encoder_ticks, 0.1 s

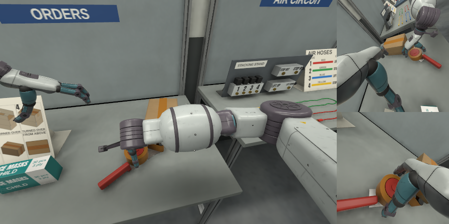R joints 108 20 -94 117 38 -84 86, 614 154 49, 0 0 -100, 97 26 0, 119, tips 22 -18 149, 30 131 153, 5 134 153. L joints 116 83 -74 111 111 -67 -29, 623 407 265, 0 0 -100, -58 82 0, 119, tips 21 44 130, 30 -160 131, 6 -161 131. Torso joints 383. Base. Head 0 38. Camera 239 0 566, 79 0 -62, 0 -100 0
3277,2271,974,3374,2482,1097,3023,119,22,-18,149,30,131,153,5,134,153,3370,2996,1200,3308,3307,1281,1717,119,21,44,130,30,-160,131,6,-161,131,383,0,0,2048,2047,2480

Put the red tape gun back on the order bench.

3284,2270,984,3378,2495,1088,3019,119,22,-19,149,30,137,151,5,134,153,3370,2996,1200,3308,3307,1281,1716,119,21,44,130,30,-160,131,6,-161,132,384,0,0,2048,2048,2480
